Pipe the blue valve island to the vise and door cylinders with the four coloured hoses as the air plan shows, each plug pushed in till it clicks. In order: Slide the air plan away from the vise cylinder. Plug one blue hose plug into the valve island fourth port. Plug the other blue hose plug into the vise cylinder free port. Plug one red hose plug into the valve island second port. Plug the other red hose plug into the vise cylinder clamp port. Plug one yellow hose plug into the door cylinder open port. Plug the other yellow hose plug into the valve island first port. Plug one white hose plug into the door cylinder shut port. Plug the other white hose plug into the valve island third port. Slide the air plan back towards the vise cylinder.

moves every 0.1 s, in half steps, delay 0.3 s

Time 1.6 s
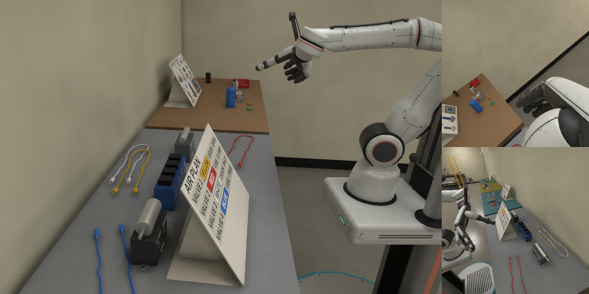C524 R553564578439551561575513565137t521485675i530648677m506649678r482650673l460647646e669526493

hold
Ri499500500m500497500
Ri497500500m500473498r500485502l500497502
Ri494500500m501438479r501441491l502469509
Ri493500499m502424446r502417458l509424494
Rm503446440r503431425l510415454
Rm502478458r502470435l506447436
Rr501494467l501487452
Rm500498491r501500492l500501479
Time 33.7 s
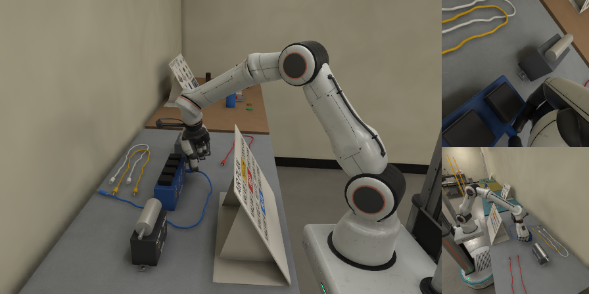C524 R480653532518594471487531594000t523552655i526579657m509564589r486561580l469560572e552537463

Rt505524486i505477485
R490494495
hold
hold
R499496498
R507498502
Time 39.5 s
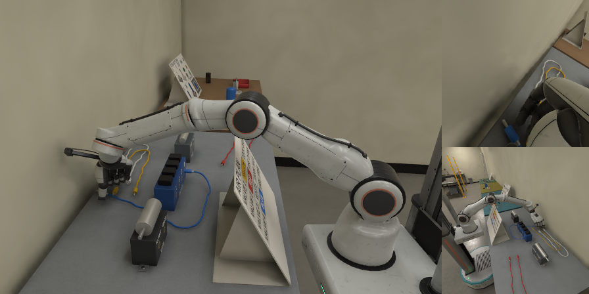C524 R405661504483599498489500599018t524539655i525594657m509562605r486557594l470556584e519567448

R502504499
R502504499
R502504499
R502504499
R502498499i499501500
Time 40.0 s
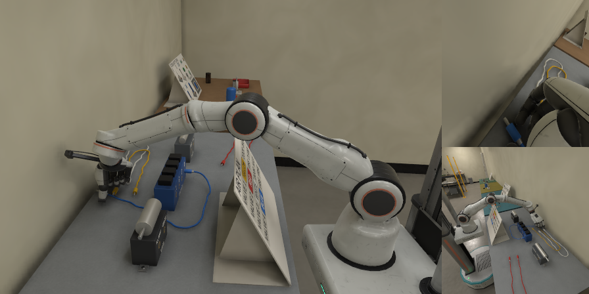C524 R404663504483599498489500599018t524539655i525594657m509562605r486557594l470556584e519568448

Rt500499500
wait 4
Rt500503500i500498500
Rt500505500i500495500
hold
Rt500503500i500495500
Ri500495500
Rt500501500i500495500
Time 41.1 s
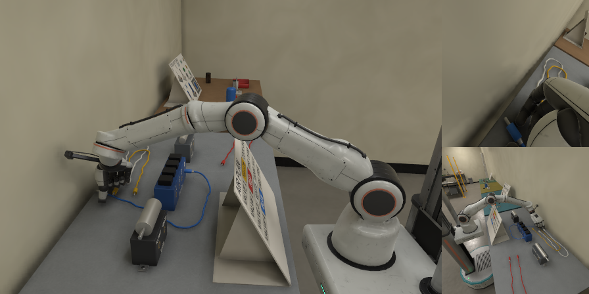C524 R404663504483599498489500599014t524542654i524592657m509562605r486557594l470556584e519568448

Rt500502500i501495500
Rt500503500i501495500
Rt500504500i501495500
Rt501500500i500498500
Rt501507497i501493496m500500499r500500498l500500499
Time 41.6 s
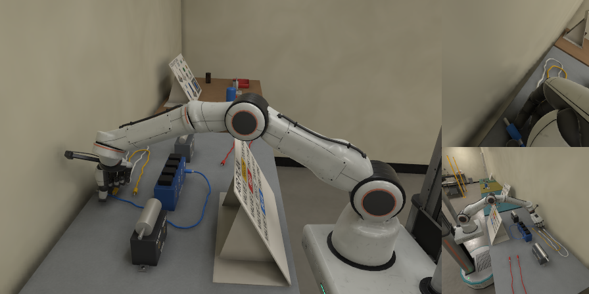C524 R404663504483599498489500599008t524545654i525585657m509562605r486557594l470556584e519568448

Rt502516493i503485491m500500496r500500496l501500496
Rt502523488i504479486m500500495r500500496
Rt502520490i503482489m500500495r500500496l501501496
Rt503521490i503480489m500500495r500500496l501501496
Rt503521490m500500496r500500496
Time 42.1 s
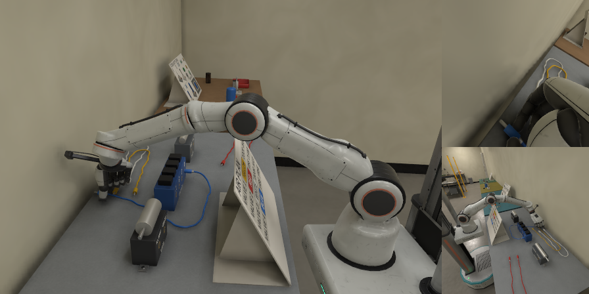C524 R404663503483599498489500599000t525550653i527579654m509562602r486557591l470556582e519568448

Rm500500496r500501496l500501497
Rm500500496r500501496l500501497
R504498499
R514478497t504521489m500500496r499501497l500501497
R525452493
